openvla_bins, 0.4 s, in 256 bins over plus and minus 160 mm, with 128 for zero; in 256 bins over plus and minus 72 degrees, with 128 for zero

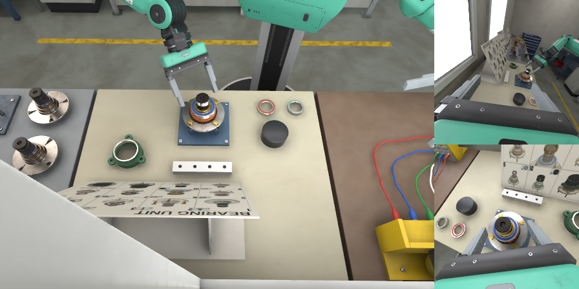R -51 -131 729, 31 86 40, -88 42 -21, 87. L 371 -59 495, -97 17 18, -8 -90 43, 110. Camera 717, 0 -46 -89

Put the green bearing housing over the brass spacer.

66 132 109 130 137 145 203 128 127 128 128 128 128 255
